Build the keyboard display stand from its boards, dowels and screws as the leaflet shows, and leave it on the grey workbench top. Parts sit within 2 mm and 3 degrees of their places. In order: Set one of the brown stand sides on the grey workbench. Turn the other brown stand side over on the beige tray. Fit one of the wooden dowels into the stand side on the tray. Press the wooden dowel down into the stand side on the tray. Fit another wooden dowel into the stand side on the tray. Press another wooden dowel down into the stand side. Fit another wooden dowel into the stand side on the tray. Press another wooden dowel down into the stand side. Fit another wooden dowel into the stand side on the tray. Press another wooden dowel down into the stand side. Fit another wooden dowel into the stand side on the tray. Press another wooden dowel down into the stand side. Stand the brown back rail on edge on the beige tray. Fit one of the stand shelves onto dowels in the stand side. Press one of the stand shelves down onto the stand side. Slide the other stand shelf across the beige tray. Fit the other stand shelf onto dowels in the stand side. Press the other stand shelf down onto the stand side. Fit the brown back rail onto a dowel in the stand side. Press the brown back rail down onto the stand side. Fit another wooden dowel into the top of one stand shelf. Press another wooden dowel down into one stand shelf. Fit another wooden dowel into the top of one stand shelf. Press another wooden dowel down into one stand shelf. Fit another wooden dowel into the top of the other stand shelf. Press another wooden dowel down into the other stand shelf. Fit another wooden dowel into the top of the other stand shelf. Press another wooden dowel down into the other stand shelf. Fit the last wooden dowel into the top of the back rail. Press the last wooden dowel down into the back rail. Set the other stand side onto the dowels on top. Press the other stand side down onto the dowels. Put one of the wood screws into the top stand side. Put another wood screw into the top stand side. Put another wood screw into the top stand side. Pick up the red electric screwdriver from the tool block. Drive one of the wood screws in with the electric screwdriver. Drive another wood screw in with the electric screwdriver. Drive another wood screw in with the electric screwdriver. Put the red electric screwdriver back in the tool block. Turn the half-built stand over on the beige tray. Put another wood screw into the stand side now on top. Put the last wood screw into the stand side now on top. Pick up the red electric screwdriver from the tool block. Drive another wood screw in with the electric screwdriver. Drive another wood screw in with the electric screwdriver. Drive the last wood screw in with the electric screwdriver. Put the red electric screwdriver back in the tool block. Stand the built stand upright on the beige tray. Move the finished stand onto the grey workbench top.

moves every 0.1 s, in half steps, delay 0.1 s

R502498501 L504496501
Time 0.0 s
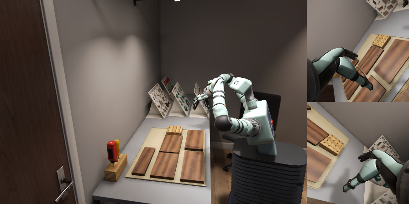C518 R590653681500600500410500543081t513490603i518589604m503589605e662608727 L577632598500600500590500457081t513510603i518411604m503410605e592626524

B503503504
B511512514
R499498498 L497500497 B520524527
B528533538
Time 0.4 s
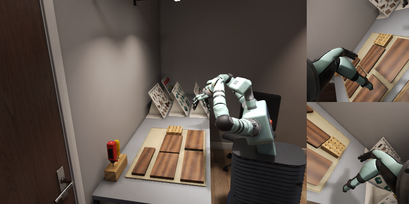C518 R585652677499600499408500540081t513490603i518589604m503589605e657608725 L575630594499600500592500460081t513510603i518411604m503410605e591626521

B533539545
B535543548
B534542546
B529536540
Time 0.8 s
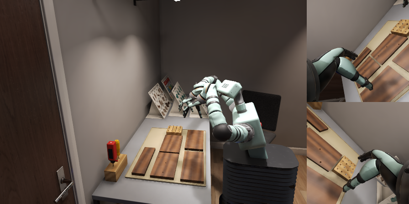C518 R551653645501600500403501526081t513490603i518589604m503589605e614608704 L553632561501600500597499474081t513510603i518411604m503410605e582626492

B522527532
B514516519
hold
hold
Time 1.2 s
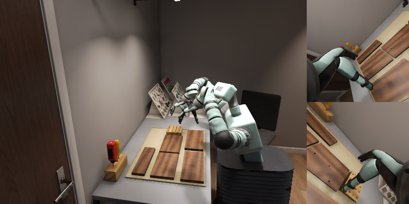C518 R540653631500600501402500519081t513490603i518589604m503589605e600608695 L548632547500600501598500481081t513510603i518411604m503410605e581625481

hold
hold
hold
hold
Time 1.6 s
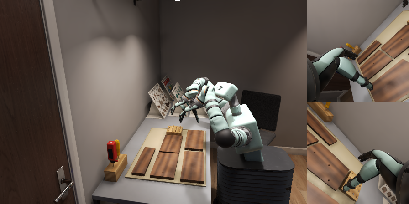C518 R541653632500600500402500519081t513490603i518589604m503589605e599608694 L549631549500600500598500480081t513510603i518411604m503410605e581626480

hold
hold
hold
hold
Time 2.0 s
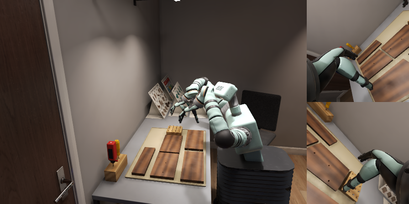C518 R541653632500600500402500519081t513490603i518589604m503589605e599608694 L548632549500600500598500480081t513510603i518411604m503410605e581626480

hold
R502502494494500498500
R504512485483502493500e495508503
R508522471468506487500e494510505
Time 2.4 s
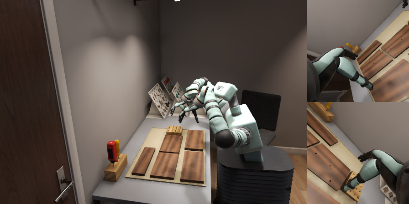C518 R541654631502600497402502520081t513490603i518589604m503589605e599608694 L548632548500600500598500480081t513510603i518411604m503410605e581626480

R512526458454510480500e491516508
R516526444439516472500e490522512
R517520434423524465500e489530516
R511508426410536457500e491530518
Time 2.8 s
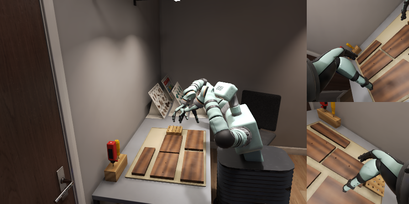C518 R544660616519585450409534524081t513490603i518589604m503590605e597613697 L548632548500600500598500480081t513510603i518411604m503410605e581626480

R500488427400548448500e491532518
R484466439395558438500e490538520
R459452461391570431500e491542522
R432448489388578426500e494538521
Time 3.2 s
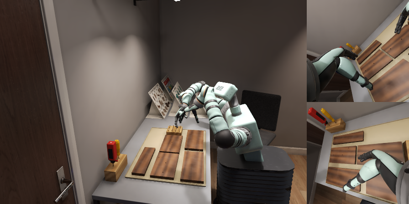C518 R540652601507516402446583510081t513490603i518589604m503590605e595619700 L548632548500600500598500480081t513510603i518411604m503410605e581626480

R412454524391584425500e494542521
R398470558397586424500e496542522
R396494585402584428500
R406516602413582435500
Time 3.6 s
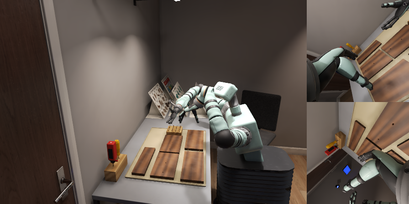C518 R519644609447462424486592464081t513490603i518589604m503590605e595625703 L548632549500600500598500480081t513510603i518411604m503410605e581626480

R423534609425576443500
R443544604437566453500
R462544589450556463500
R476536568464542473500
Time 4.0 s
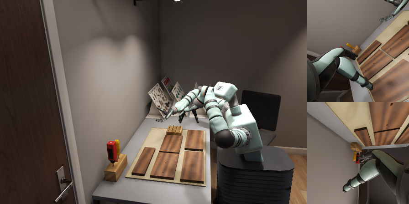C518 R501652634407468485489566426081t513490603i518589604m503590605e595631707 L548632549500600500598500480081t513510603i518411604m503410605e581626480

R488522542478526483500
R496510520492514493500
hold
R504496499500500500500
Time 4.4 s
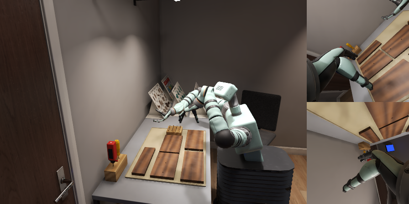C518 R498657642403477505482557420081t513490603i518589604m503590605e595633708 L548632549500600500598500480081t513510603i518411604m503410605e581626480

hold
R502496501
R500494500498502499500
R492484498490506497500
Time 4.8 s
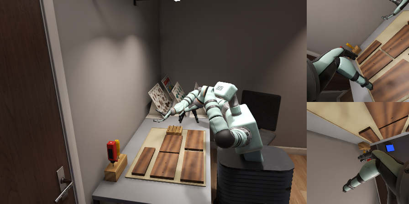C518 R498657642403477505482557420081t513490603i518589604m503590605e595632708 L548632549500600500598500480081t513510603i518411604m503410605e581626480

R481470494478512496500
R471456492464520494500e473512480
R465446490453528489500e465512471
R465444486440532483500e461512464
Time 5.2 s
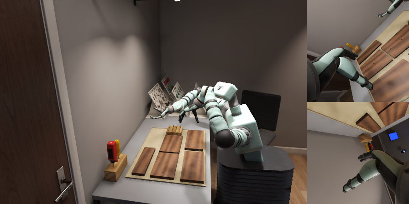C518 R493650641404485521474540412081t513490603i518589604m503590605e592633705 L548632549500600500598500480081t513510603i518411604m503410605e581626480

R465450486432536476500e458516459
R471468492431540465500e457518454
R482502499437542453500e459526455
R493532504444540440500e459532453
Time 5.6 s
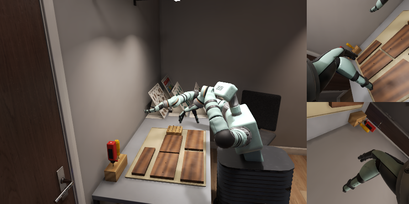C518 R485644640415524547453503412081t513490603i518589604m503590605e583635696 L549632548500600500598500480081t513510603i518411604m503410605e581626480

R511556499452532430500e463536454
R531566486454522422500e467538455
R549564468457508419500e471538456
R561556455459494419500e473538455
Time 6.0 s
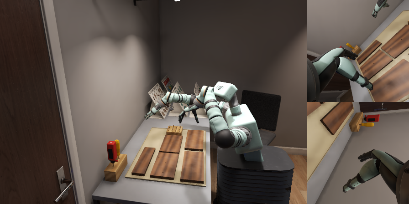C518 R492661636462584539437507423081t513490603i518589604m503590605e574644684 L548632548500600500598500480081t513510603i518411604m503410605e581626480

R566544450459484426500e477538458
R568526453461476434500e482536461
R564514458464472444500e484532462
R556504466467472455500e487526467
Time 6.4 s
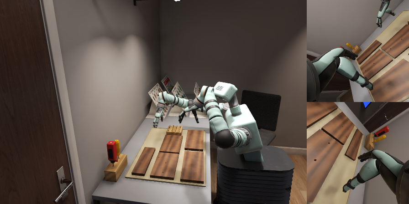C518 R506668626502599512453511412081t513490603i518589604m503590605e571650678 L548632548500600500598500480081t513510603i518411604m503410605e581626480

R545500475472476467500e489522472
R532498484479480477500e492516477
R519496493487488486500e495506482
R509496498
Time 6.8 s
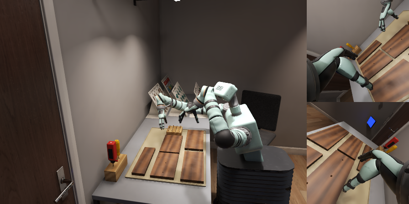C518 R515669620524597496471503404081t513490603i518589604m503590605e569655673 L548632548500600500598500480081t513510603i518411604m503410605e581626480

R506496500499498498500
hold
hold
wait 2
R503496503
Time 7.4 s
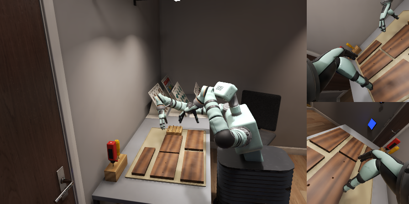C518 R515669620526596495472502404081t513490603i518589604m503590605e569656672 L548632548500600500598500480081t513510603i518411604m503410605e581626480

R505494504
hold
hold
Rm500499500 L501500504502500501500m500501500
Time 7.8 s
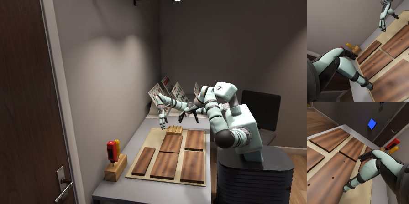C518 R515668620526596495472502404081t513490603i518589604m503590605e569655673 L548632548500600500598500480081t513510603i518411604m503410605e581626480

R499508502t500504501i500497501m500498500 L492522514515502498500t500496501i500503501m500502500
R497518503t500518504i500489503m500493501 L481546524528504498500t500482504i500512503m500507501
R495522503t500504501i500496501m500496500 L471558529532506499500t500496501i500504501m500504500
R493522502t500513502i500493502m500496501 L467560534533506501500t500489501i500506501m500503500
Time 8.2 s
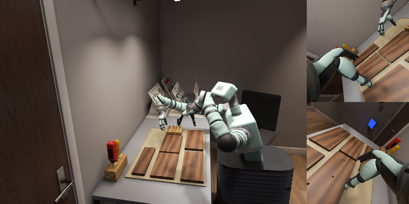C518 R514672620526596495472502404071t513500606i518582606m503585606e569657672 L544641553502599517598502478071t513500606i518419606m503415606e584631476

R495522503t501529499i499483502m500491500 L464564539532508503500t501473499i499516501m500508500
R496520505t500499499i500498499m500496500 L461568543532512503500t500501499i500502499m500504500
R494520505499500502500t500491497i500504498m500497499 L462570545530514504500t500507498i500498499m500504500
R493522502t500486498i501508498m500498500 L463570548527514508500t500511498i500495498m500504499
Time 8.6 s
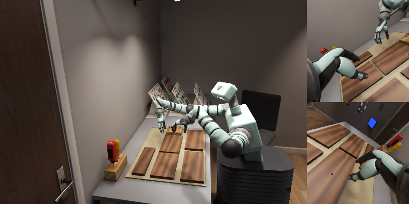C518 R513677621526596495472502404053t513511607i517574607m504579606e569659672 L536654562503593537596508472054t513490606i517426607m503420606e587635473

R495522503t500496499i500501499m500497500 L467570555524516511500i500501499m500504500
R495522503t500502500m500495500 L472570561521518512500t500498500i500505500m500505500
R495522503t500503500i500497500 L483566566517518513500t500496500i500505500m500505500
R495520503i500497500m500495500 L493562573515520515500t500496500i500505500m500505500
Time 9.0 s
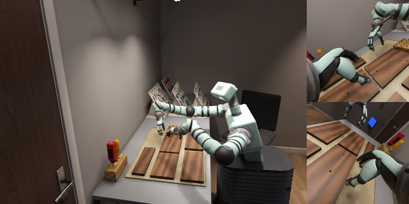C518 R510683621525597495472502404060t513503605i518577606m504575605e569663670 L528672576502585552590521461057t513496605i517426606m503426605e577649476

R497520503t500503500i500496500 L504558578510522517500i500504500m500505500
R496520505t500503500m500497500 L514552581505522518500t500497500i500504500m500504500
R494520505i500497500 L526546583501520519500t500496500
R495520503t500503500m500498500 L536538583498520520500t500484498i500510499m500505499
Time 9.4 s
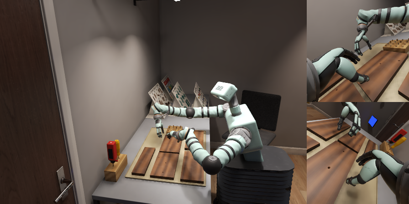C518 R508688622525597495472502404054t513506605i518574606m504571606e569664669 L530683591501583555580533450049t513492605i517431605m504431605e568662482

R497522503t501519498i500488499m500493499 L543532583496522520500t500499500i500501500m500501500
R497522503t500500499i500499500m500500499 L549528583494520519500t500501500
R495520503t499497500i500501500m500502500 L553524582494518519500
R495518503t499492500i500504500 L554520574493518517500m500499500
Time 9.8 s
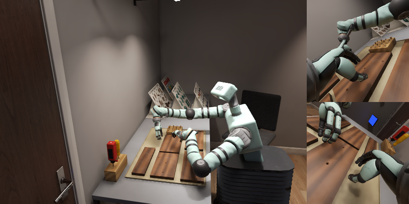C518 R507694622525597495472502404041t513514604i518568605m504568605e568666667 L539690610497585553566542437042t513488605i517433605m504433605e559676497

R500510500 L535510544495512511500
hold
L504496501
hold
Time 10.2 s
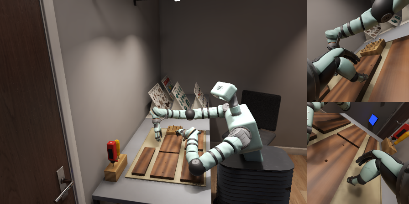C518 R506696622525597495472502404050t513508604i518570605m504571605e568666666 L544693617494586550558544432044t513489605i517432605m503432605e555682507

R504496501500502500500
hold
hold
L504494499
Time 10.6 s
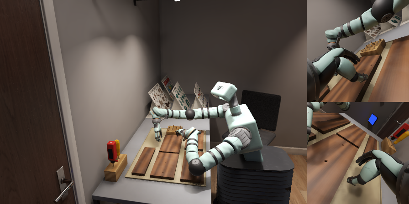C518 R506696622525597494471502404050t513508604i518570605m504571605e568667666 L544693617494586551558544432044t513489605i517432605m503432605e555682507

hold
L502496501
hold
hold
R506510502 L500514500
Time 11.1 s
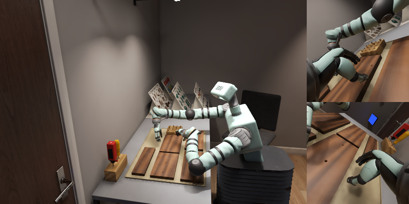C518 R506696622525597494471502404050t513508604i518570605m504571605e568667666 L544692617494586551558544432044t513489605i517432605m503432605e555682507

R506522500 L496528501
R506526500 L496530501
R506524502 L500528500500498500500
R506520502 L502524501
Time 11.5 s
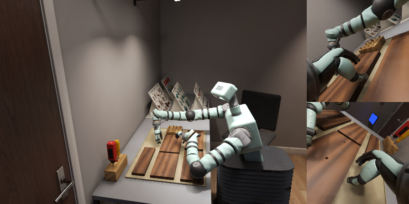C518 R506701622525597494471502404050t513508604i518570605m504571605e569669666 L543699617494586551559544432044t513489605i517432605m503432605e556685506

R506516500 L502516501500500500500
R511508499 L498508501
R515500498 L491500504
R515498498 L489498503
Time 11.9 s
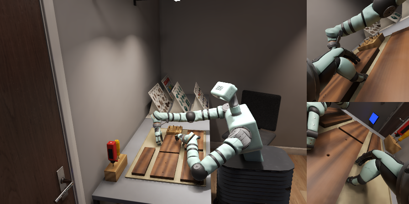C518 R507704622525597495471502404050t513508604i518570605m504571605e569672667 L543702617495586551559544432044t514489605i517432605m503432605e558688506

R515498498 L489498503t499500500
R518498497 L489498503e493490502
R518498497t502499500i501500500 L491498504t497500500
Rt504499501 L493500502t495498500
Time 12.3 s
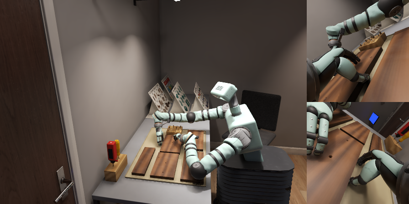C518 R509704621525597494471502404049t509509604i515571605m504571605e571675670 L540702618495586551559543432048t517493605i517432605m503432605e557687506

Rt506498501i504499500 Lt492495500
Rt507498501 Lt491494500
Rt508498501i505499501 Lt490493499
Rt509498501 Lt488492499
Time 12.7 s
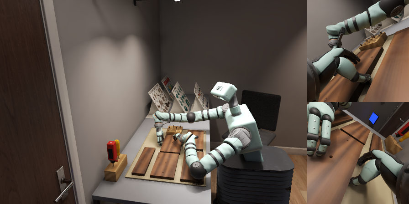C518 R510704621525597494471502404049t508509604i515571605m504571605e571675671 L540702618495586551559543432049t519494604i517432605m503432605e557686507

Rt510497500i505498501 Lt487491499
Ri505500500 L498500501t487490499
R511494497t505506500i503495500m500497500 L498494501t486489499
R511486497t505516498i502489499m500494499 L498488501t486488499
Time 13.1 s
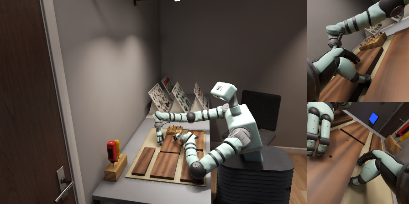C518 R510704621525597494471502404049t509510604i516572605m504570605e571675671 L540702618496586551560543432051t517495604i517432605m503432605e556686507

R509472498t504517498i502487499m500494499 L496474501t485485498
R509460498t504509499i502490499m500498499 L496460501t485483498
R509454498t502498500i503495500m500501500 L496452501t486481498
R509450498t502493501i503498500m500503500 L496448501t486480497
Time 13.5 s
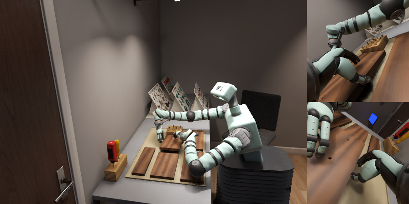C518 R510698621525597494470502405031t511523603i514568605m504565604e570673671 L540696618495586551560543432052t515497605i517432605m503432605e555684507

R511448499t502492501i503499500 L496446499t486478497
R509448498t501491501i503498500m500501501 L496446499t487477496
R509448498t500491501i504498501m500503501 L496444501t487478496
R509446498i505496501 L496444501t488479495
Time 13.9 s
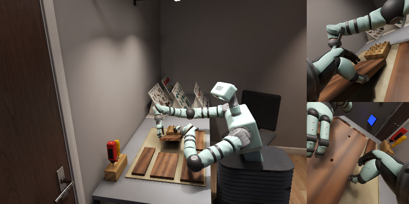C518 R510687621525597494470502405048t513512604i513575605m503569605e569665671 L540684618495586551560543432046t513491605i517432605m503432605e552674508

R511460499i506494501 L496458499t488480495
R511480499i507491501
Ri507489501 L494492498
Ri507487500
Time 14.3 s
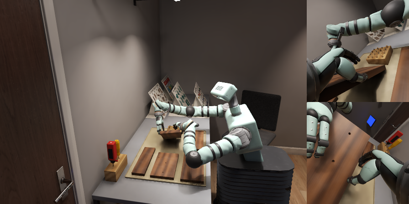C518 R510682621525597494469502405054t512508605i513578605m503572605e569662671 L540680618495586551560543432043t513488604i517432605m503432605e551670508

Ri508486500 Lt488484496
R508506500500490500500i508485500 L494504498
R506520500500480500500i508484500 L494518498t488484496
R504530499500476500500i508483500 L494528500
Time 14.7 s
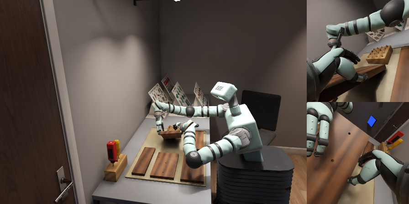C518 R509684621525597495474502403053t512508605i515576605m503571605e568662668 L540682618495586551560543432044t514489604i517432605m503432605e551672508

R504532501500474500500i508483500 L492530500t487484496
R504532501500474500500i507484499 L492530498
R506532500500476500500i506485499 L494530498t485484496
R511534499500482500500i506488499 L494532498t484483496
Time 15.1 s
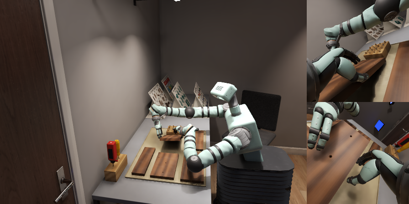C518 R507692622526597499489502401047t512508605i517565605m503571605e567661660 L540690618496586551560543433045t515490605i517432605m503432605e553678508

R513534499500488500500i506493499 L492532500
R513534499i506498500 L492532500
R513534499i506502501 L492532500t484480495
R513528499i506505501 L494526500
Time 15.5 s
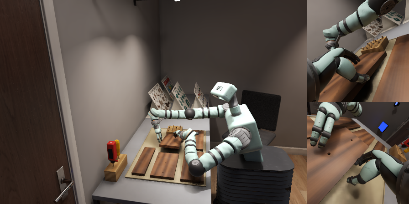C518 R507700622526597500492502400044t512508605i518559604m503571605e567663658 L540698618496586551560543433048t515493605i517432605m503432605e556684507

R515520500i507507501 L494518500t483478494
R515514500i506509501 L494512500t484477494
R513512499i507509501 L491510502t484476494
R513510498i507510501 L491506502t485476494
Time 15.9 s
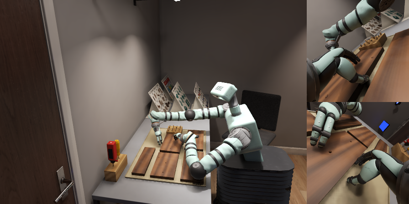C518 R507704622525597500492502400046t512508605i519563605m503571605e567665657 L541701618496586551560543433048t513492604i517432605m503432605e557687507

Ri507511501 Lt485476494
Ri507512501 L489502501
Ri507514500
Ri507515500 Lt486477495
